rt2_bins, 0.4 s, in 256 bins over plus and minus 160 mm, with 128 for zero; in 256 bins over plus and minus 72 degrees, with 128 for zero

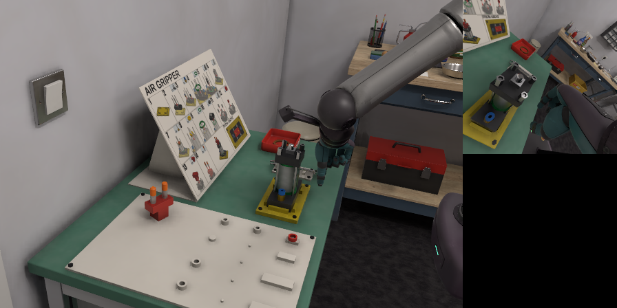R 411 -33 93, 0 -1 -100, 0 -100 1, 19, tips 15 23 125, 15 70 126, 6 44 74, -10 40 66, -22 39 60. Base. Camera 344 881 588, 27 -85 -46, -94 -33 6

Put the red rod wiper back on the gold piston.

0 139 194 109 128 128 128 209 128 128 128 128 128 128 128 128 128 128 128 128 128 128 128 128 128 128
